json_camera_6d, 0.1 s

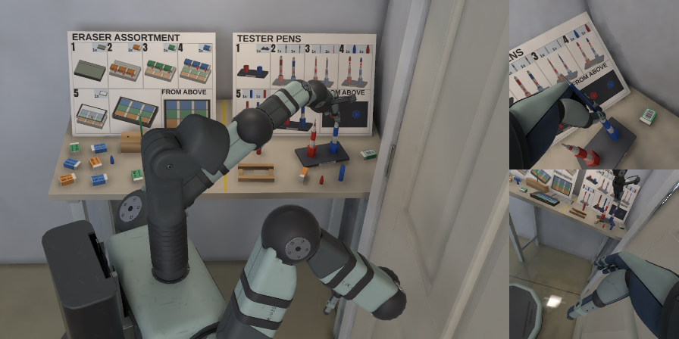R 160 256 1309, -45 63 64, 24 -60 76, 81, tips 13 -10 103, 18 89 104, 3 89 105, -11 90 102. L 231 -142 1737, 40 66 63, -1 69 -72, 0, tips 13 -34 104, 14 -46 105, 5 -37 60, -8 -34 54. Base. Camera 1158, 4 -75 -66
{"right": {"position": [0.160, 0.256, 1.309], "rotation": [-0.862, -0.492, -0.120, 0.237, -0.601, 0.763], "gripper": 0.081, "thumb": [0.013, -0.010, 0.103], "index": [0.018, 0.089, 0.104], "middle": [0.003, 0.089, 0.105], "ring": [-0.011, 0.090, 0.102]}, "left": {"position": [0.231, -0.142, 1.737], "rotation": [0.914, -0.288, -0.285, -0.008, 0.691, -0.723], "gripper": 0.000, "thumb": [0.013, -0.034, 0.104], "index": [0.014, -0.046, 0.105], "middle": [0.005, -0.037, 0.060], "ring": [-0.008, -0.034, 0.054]}, "base": [0.000, 0.000, 0.000]}

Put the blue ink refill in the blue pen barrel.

{"right": {"position": [0.160, 0.256, 1.309], "rotation": [-0.862, -0.493, -0.120, 0.237, -0.601, 0.763], "gripper": 0.081, "thumb": [0.013, -0.010, 0.103], "index": [0.018, 0.089, 0.104], "middle": [0.003, 0.089, 0.105], "ring": [-0.011, 0.090, 0.102]}, "left": {"position": [0.231, -0.141, 1.739], "rotation": [0.914, -0.289, -0.284, -0.007, 0.690, -0.723], "gripper": 0.000, "thumb": [0.012, -0.035, 0.104], "index": [0.013, -0.045, 0.105], "middle": [0.005, -0.037, 0.061], "ring": [-0.008, -0.034, 0.054]}, "base": [0.000, 0.000, 0.000]}
